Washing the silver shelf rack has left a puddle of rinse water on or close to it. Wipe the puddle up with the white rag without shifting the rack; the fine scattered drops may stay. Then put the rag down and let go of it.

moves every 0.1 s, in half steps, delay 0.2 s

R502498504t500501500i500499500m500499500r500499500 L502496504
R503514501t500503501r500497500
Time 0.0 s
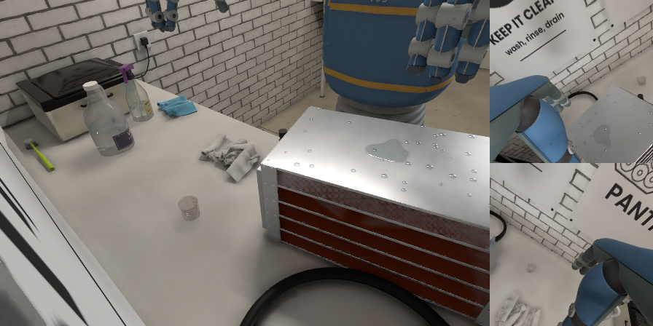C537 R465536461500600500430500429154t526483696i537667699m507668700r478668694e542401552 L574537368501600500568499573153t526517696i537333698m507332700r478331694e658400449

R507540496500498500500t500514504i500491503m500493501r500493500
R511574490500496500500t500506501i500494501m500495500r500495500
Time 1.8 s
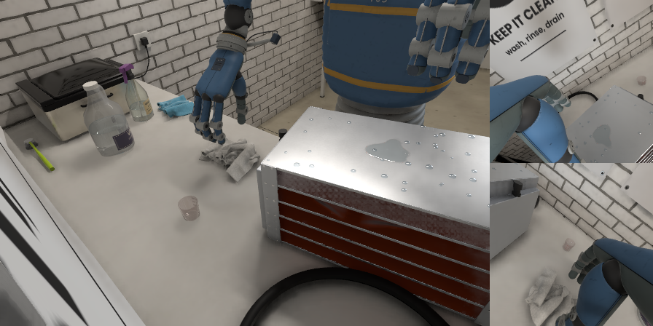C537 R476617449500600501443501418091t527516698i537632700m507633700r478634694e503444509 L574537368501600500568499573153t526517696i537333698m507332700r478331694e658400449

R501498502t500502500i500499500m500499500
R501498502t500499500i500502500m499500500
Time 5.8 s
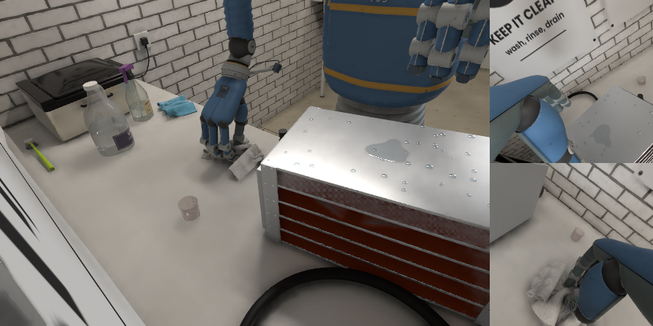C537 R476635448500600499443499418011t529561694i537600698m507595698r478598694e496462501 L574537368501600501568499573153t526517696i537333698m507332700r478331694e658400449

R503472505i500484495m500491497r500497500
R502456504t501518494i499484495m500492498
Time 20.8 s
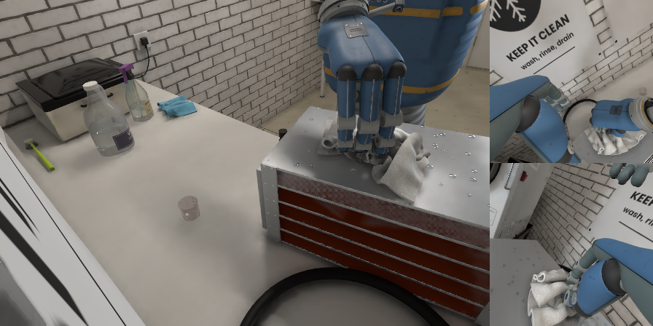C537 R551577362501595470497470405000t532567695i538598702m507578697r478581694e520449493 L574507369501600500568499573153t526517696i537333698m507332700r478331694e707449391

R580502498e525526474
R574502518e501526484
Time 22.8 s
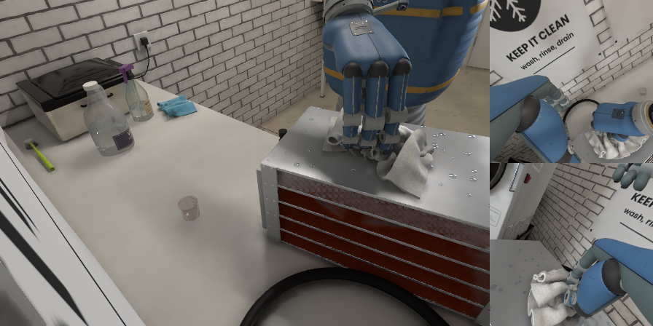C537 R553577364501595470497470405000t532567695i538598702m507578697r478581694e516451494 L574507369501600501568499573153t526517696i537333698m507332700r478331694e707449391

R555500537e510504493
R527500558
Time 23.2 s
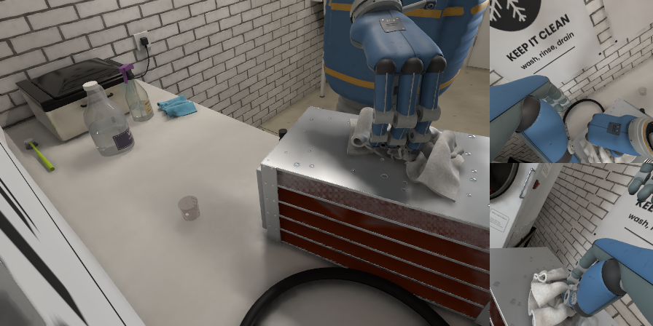C537 R565577365499595469497469405000t532567695i538598702m507578697r478581694e525450491 L574507369501600501568499573153t526517696i537333698m507332700r478331694e707449391

R461474507
R476444492
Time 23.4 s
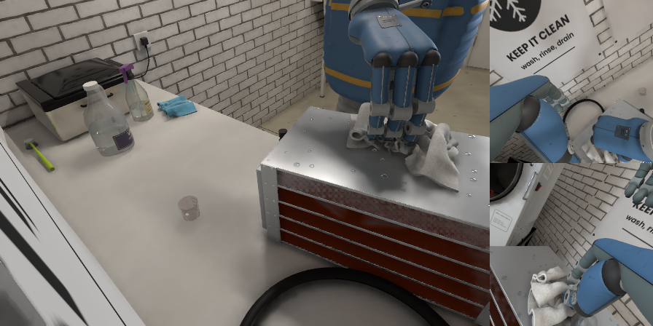C537 R563577370499595468497468405000t532567695i538598702m507578697r478581694e521449493 L574507369501600501568499573153t526517696i537333698m507332700r478331694e707449391

R488408495
R486390512
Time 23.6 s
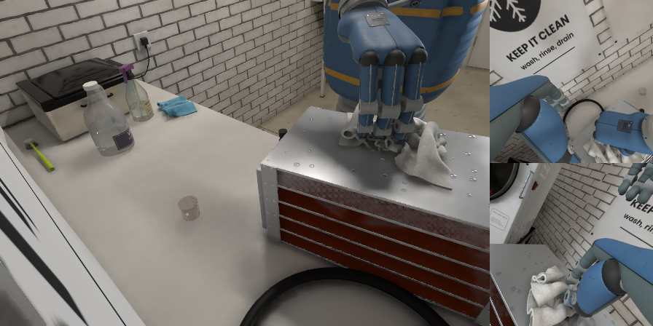C537 R560575370500595468497468405000t532567695i538598702m507578697r478581694e518449495 L574507369501600501568499573153t526517696i537333698m507332700r478331694e707449391

R463400541503504501500e531420556
R435426567506508499500e513430561
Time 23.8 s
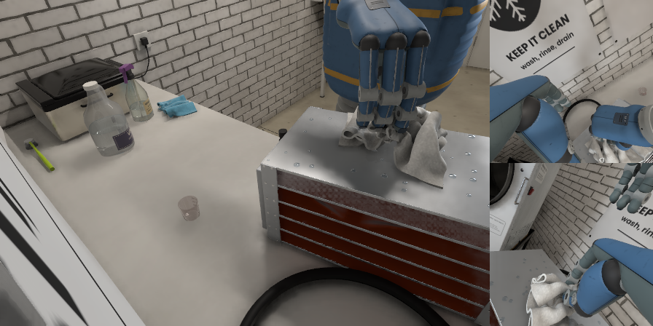C537 R559566369501595469497469405000t532567695i538598702m507578697r478581694e521443497 L574507368501600501568499573153t526517696i537333698m507332700r478331694e707449391

R415464584511508499500e492448560
R405486587511510499500
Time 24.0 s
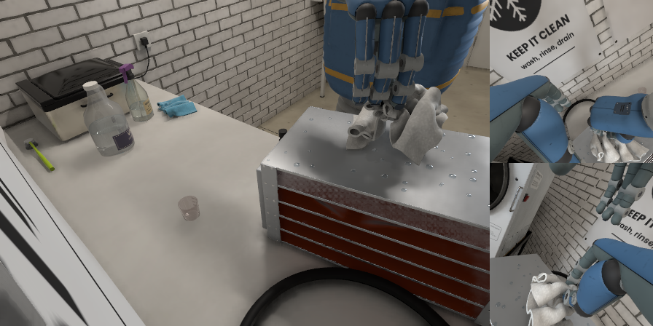C537 R555557373500595470496470405000t532567695i538598702m507578697r478581694e523434504 L574507369501600501568499573153t526517696i537333698m507332700r478331694e707449391

R406500588513510498500
R409502589513510498500
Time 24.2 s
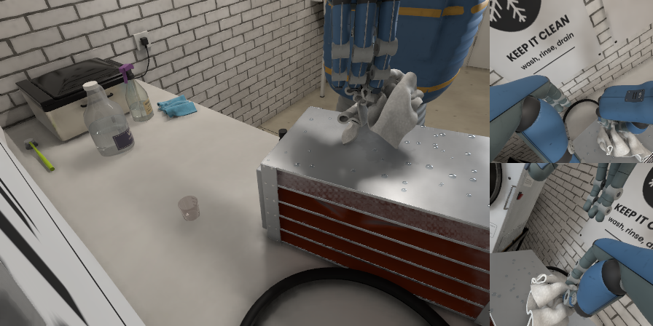C537 R547554381499596472493472404000t532567695i538598702m507578697r478581694e522428511 L574507369501600501568499573153t526517696i537333698m507332700r478331694e707449391

R409502589513508500500
R407502590513508500500
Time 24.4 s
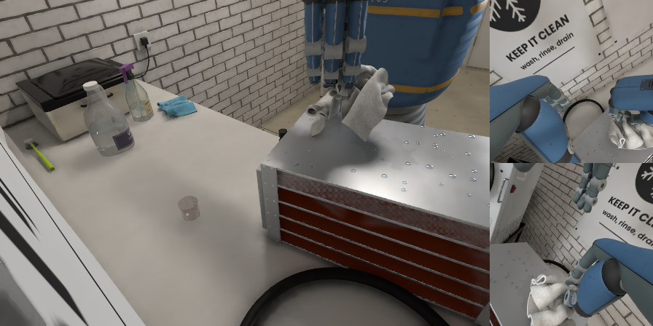C537 R538554389499597474490474404000t532567696i538598702m507578697r478581694e518426517 L574507369501600501568499573153t526517696i537333698m507332700r478331694e707449391

R406502593513510500500t499526489
R404502594512510501500
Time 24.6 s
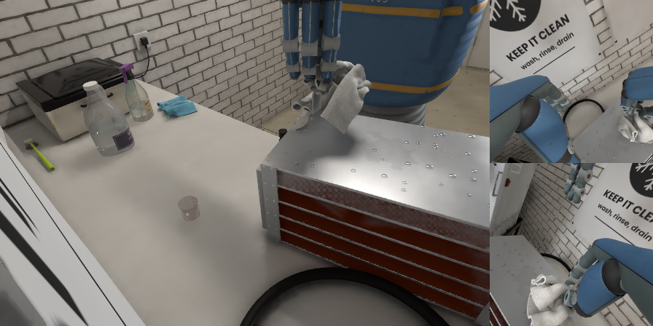C537 R530554397499597477487477403000t532567696i538597702m507578697r478581694e514423523 L574507369501600501568499573153t526517696i537333698m507332700r478331694e707449391

R407504595513510500500m501495497
R406504593513510500500
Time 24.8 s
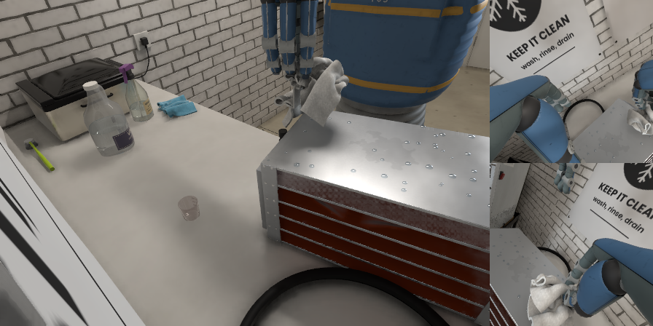C537 R521554405499598480484480403000t532567696i538597702m507578697r478581694e512421530 L574507369501600501568499573153t526517696i537333698m507332700r478331694e707449391

R408504592513510500500
R410502588513510500500
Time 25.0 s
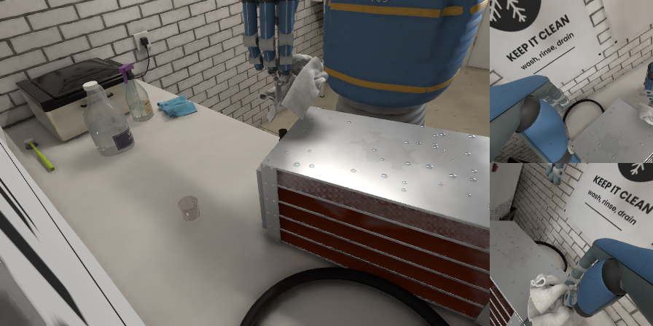C537 R512555414499599483481483403000t532567696i538597702m507578697r478581694e510419536 L574507369501600501568499573153t526517696i537333698m507332700r478331694e707449391

R424502575512508501500
R444500558510506502500
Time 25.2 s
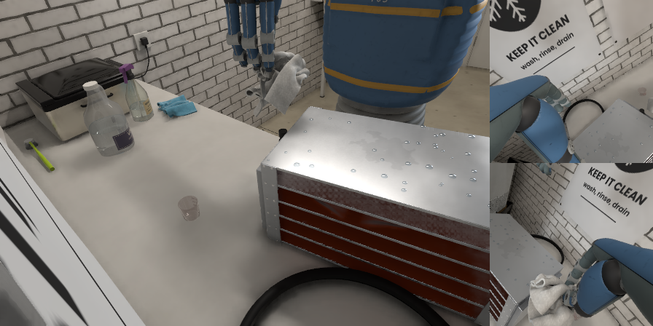C537 R504555422499599486478486403000t532566696i538597701m508578697r478581694e509417542 L574507369501600501568499573153t526517696i537333698m507332700r478331694e707449391

R468500534
R486500516
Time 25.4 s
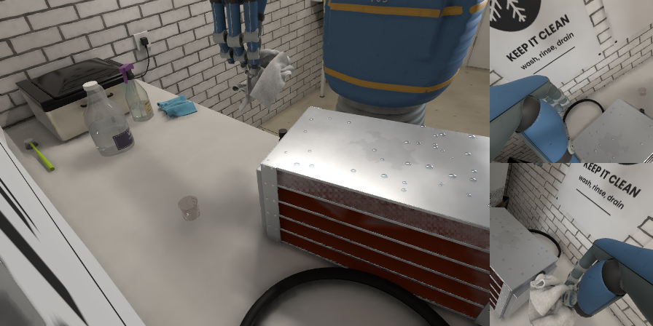C537 R497555429500599488476488404000t531566696i538597701m508578697r478581694e508415547 L574507369501600501568499573153t526517696i537333698m507332700r478331694e707449391

hold
hold
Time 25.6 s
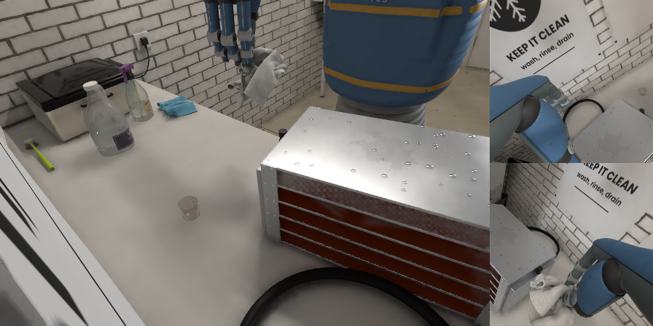C537 R495555431499599489476489404000t531566696i538597701m508578697r478581694e508415549 L574507369501600501568499573153t526517696i537333698m507332700r478331694e707449391

hold
R500498504503502501500
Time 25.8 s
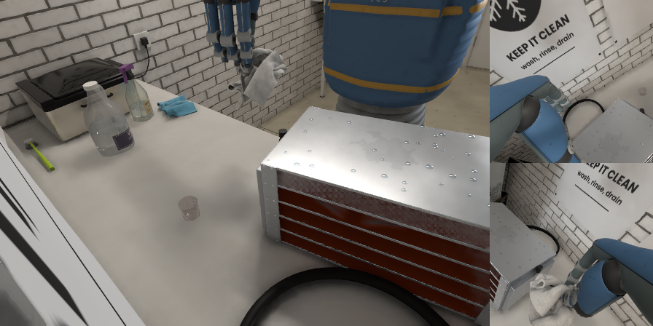C537 R494555431499600490476490404000t531566696i538597701m508578697r478581694e509414548 L574507369501600501568499573153t526517696i537333698m507332700r478331694e707449391

hold
hold
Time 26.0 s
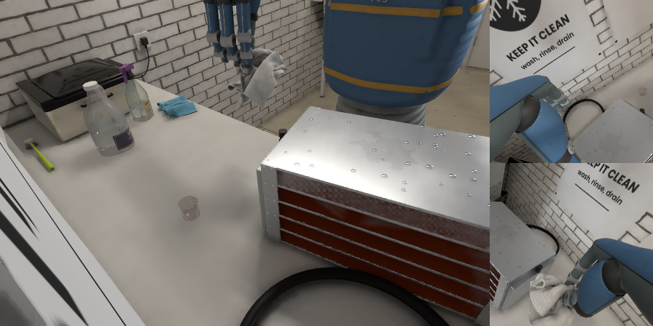C537 R494555431498600491475491404000t531566696i538597701m508578697r478581694e510414547 L574507369501600501568499573153t526517696i537333698m507332700r478331694e707449391

hold
hold
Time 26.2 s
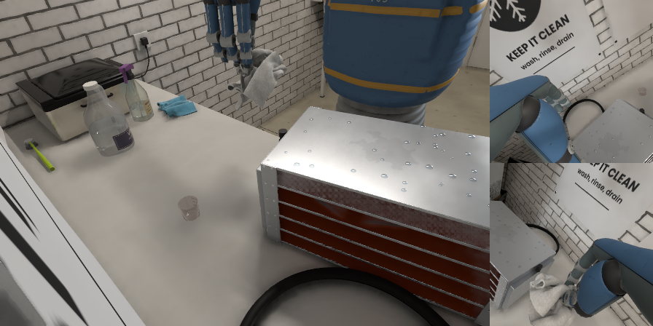C537 R494555432498600491475491404000t531566696i538597701m508578697r478581694e511414547 L574507369501600501568499573153t526517696i537333698m507332700r478331694e707449391

hold
hold
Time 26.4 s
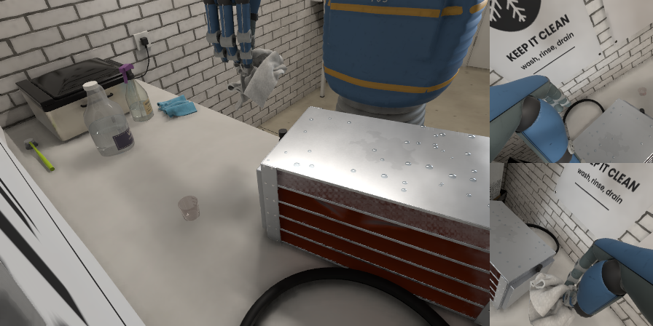C537 R494555431498600491475491404000t531566696i538597701m508578697r478581694e512413546 L574507369501600501568499573153t526517696i537333698m507332700r478331694e707449391

hold
hold
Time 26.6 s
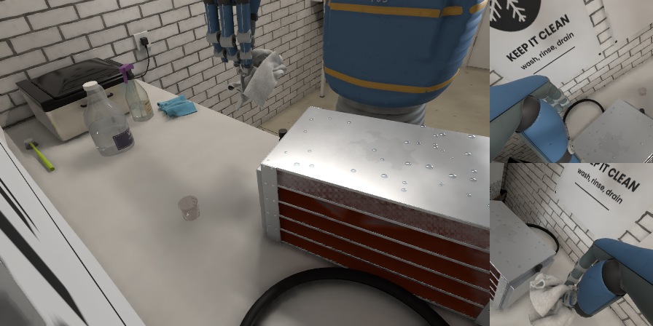C537 R494556431498600491475491404000t531566696i538597701m508578697r478581694e512413546 L574507369501600501568499573153t526517696i537333698m507332700r478331694e707449391

hold
hold
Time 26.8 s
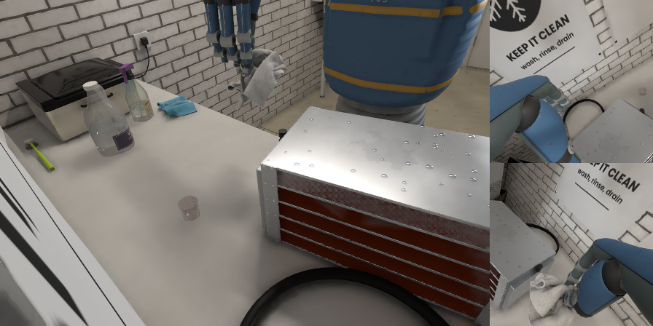C537 R494556431498600491475491404000t531566696i538597701m508578697r478581694e512413546 L574507369501600501568499573153t526517696i537333698m507332700r478331694e707449391

R498500505
R490522512
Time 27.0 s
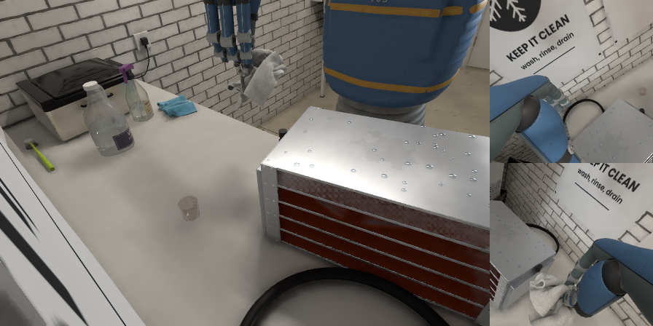C537 R494555431498600491475491404000t531566696i538597701m508578697r478581694e512413546 L574507369501600501568499573153t526517696i537333698m507332700r478331694e707449391

R481548521502502499500e444538488
R471580531504504498500e418558485
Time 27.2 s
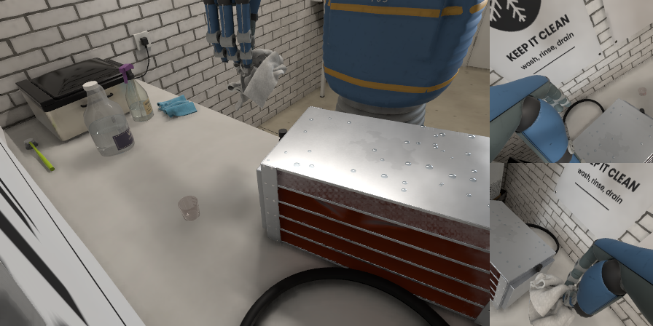C537 R494556432498600491475491404000t531566696i538597701m508578697r478581694e511414546 L574507369501600501568499573153t526517696i537333698m507332700r478331694e707449391

R464598536505506497500
R460608541505506497500
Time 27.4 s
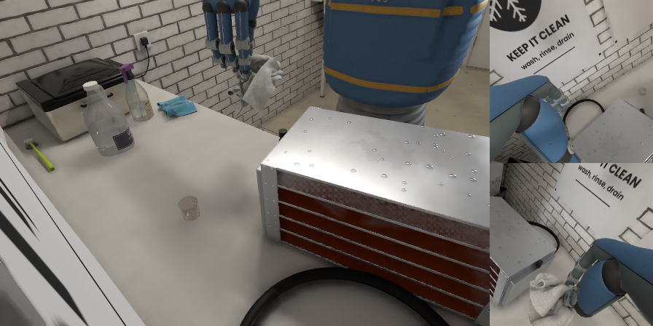C537 R492561433498600492474492404000t531566696i538597701m508578697r478581694e507416546 L574507369501600501568499573153t526517696i537333698m507332700r478331694e707449391

R463610541506506499500
R463610541504506500500
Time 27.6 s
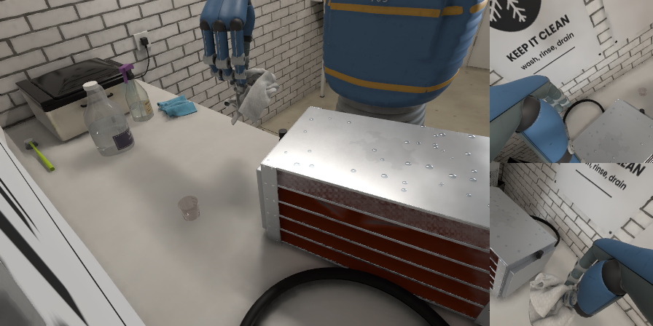C537 R489571437499600494472494404000t531566696i538597701m508578697r478581694e499422546 L574507369501600500568499573153t526517696i537333698m507332700r478331694e707449391

R463608541504506500500
R462610540505506497500e422598493
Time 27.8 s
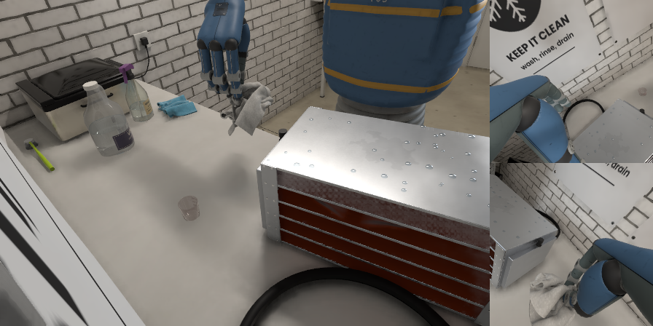C537 R485582440499600496471496404000t531566696i538597701m508578697r478581694e491429545 L574507369501600501568499573153t526517696i537333698m507332700r478331694e707449391

R465612538505506497500e429600489
R472616530e431610488
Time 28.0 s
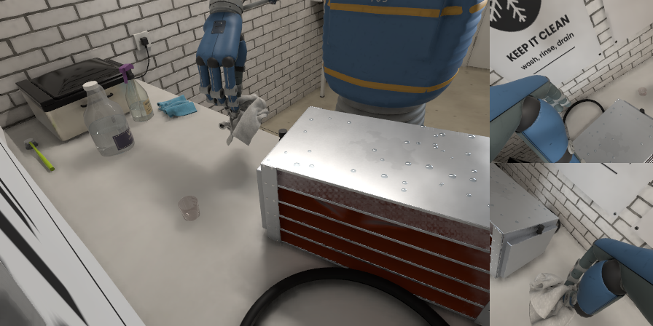C537 R481593444499600497469497405000t531566696i538597701m508578697r478581694e483437545 L574507369501600500568499573153t526517696i537333698m507332700r478331694e708449391

R482616522503504501500e436614485
R490606512e447610484
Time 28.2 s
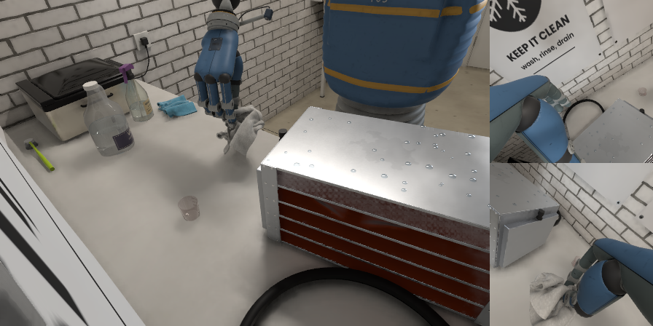C537 R478604447501600499468500405000t531566696i538597701m508578697r478581694e476446545 L574507369501600500568499573153t526517696i537333698m507332700r478331694e708450391

R497592508e459598485
R500570504e472578485
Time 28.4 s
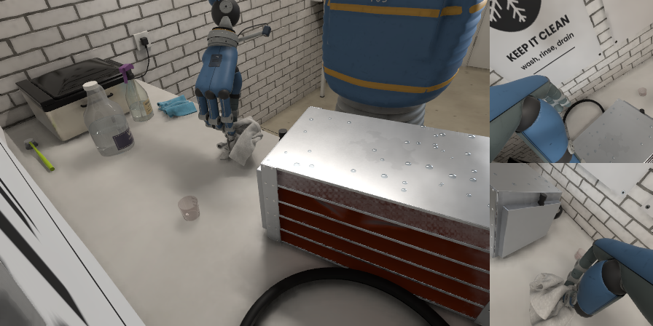C537 R477615449501600501467501406000t531566696i538597701m508578697r478581694e470456544 L574507369501600500568499573153t526517696i537333698m507332700r478331694e708450391

R502552504e480562488
R500528500e487540493
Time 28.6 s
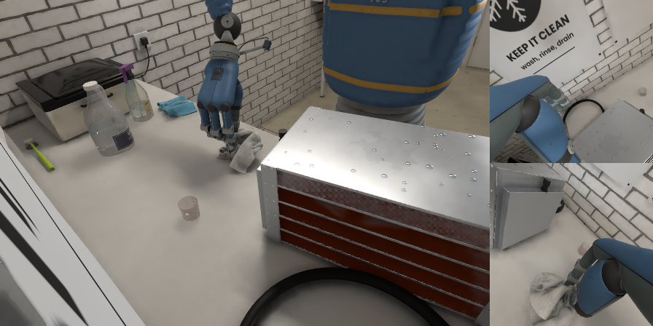C537 R476624449500600501467501406000t531566696i538597701m508578697r478581694e466465543 L574507369501600501568499573153t526517696i537333698m507332700r478331694e708450391

Re495520494
Re499510494
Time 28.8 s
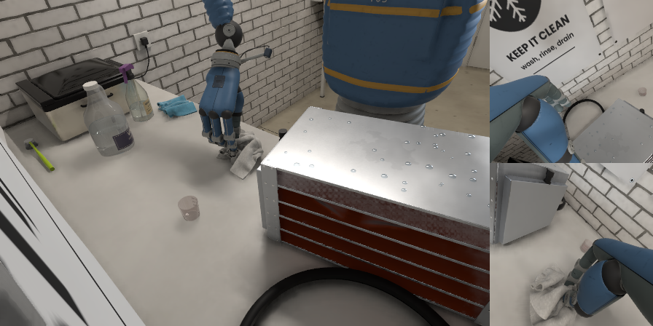C537 R476628449500600501466501406000t531566696i538597701m508578697r478581694e464471542 L574507369501600501568499573153t526517696i537333698m507332700r478331694e708450391

R501496502e503500489
Re503502489
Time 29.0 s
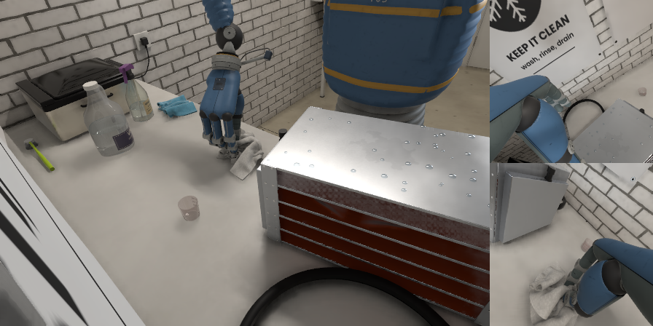C537 R476629449500600500466500406000t531566696i538597701m508578697r478581694e463473543 L574507369501600501568499573153t526517696i537333698m507332700r478331694e708450391

Re503502489
Re503502489
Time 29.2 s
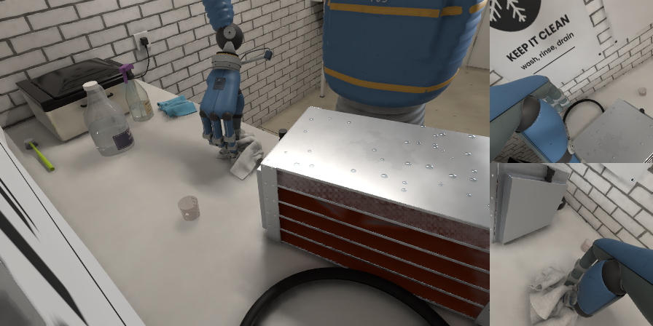C537 R476629449500600500466500406000t531566696i538597701m508578697r478581694e463473543 L574507369501600501568499573153t526517696i537333698m507332700r478331694e708450391

hold
hold
